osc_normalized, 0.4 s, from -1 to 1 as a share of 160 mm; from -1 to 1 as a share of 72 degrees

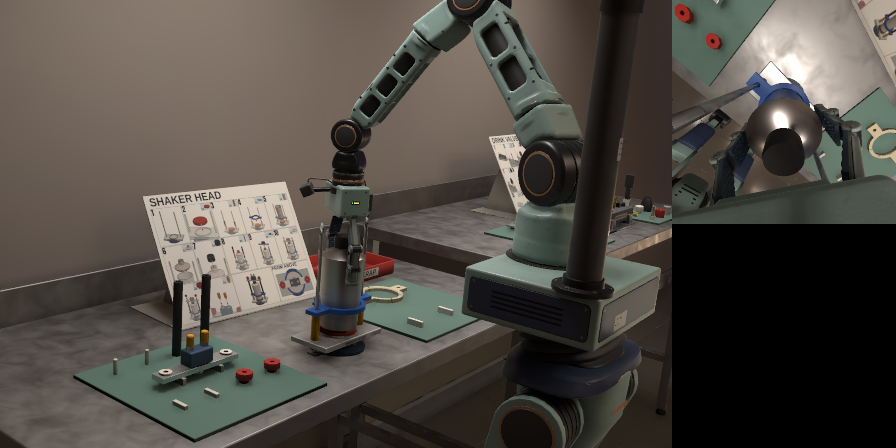R 479 -13 155, 0 0 -100, 86 -51 0, 101. Base. Camera -506 1276 619, 60 -77 -22, -78 -63 7

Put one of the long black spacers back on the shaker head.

[0.001, 0.000, 0.019, 0.000, 0.000, 0.000, -0.62, 0.000, 0.000, 0.000]
